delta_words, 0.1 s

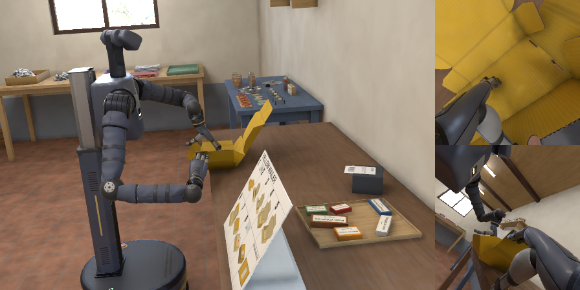R -125 684 1789, 12 42 90, 5 -91 42, 96, tips 15 -12 123, 21 101 126, 4 107 125, -13 107 122, -28 105 102. L -123 704 2077, -39 92 1, -92 -39 0, 96, tips 15 36 106, 21 -130 107, 4 -131 108, -13 -131 104, -31 -125 83. Base. Camera 1517, -2 31 95, 100 6 0

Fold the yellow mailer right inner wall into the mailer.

R right 2 tipaway 0t500501500i500504498m500501500r500501500l500500500 L down 6 away 1 tipleft 2t500500500i500500500m502493498r500500500l500500500 B500500500
